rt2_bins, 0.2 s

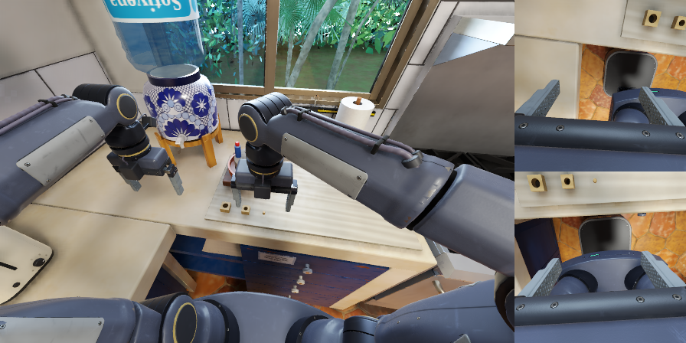R 308 27 251, 0 0 -100, 0 -100 0, 110. L 326 307 251, 0 0 -100, 0 -100 0, 110. Base. Camera 54 12 615, 70 8 -71, 12 -99 0

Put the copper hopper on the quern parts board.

0 127 127 128 128 128 128 0 127 127 128 128 128 128 0 145 155 133
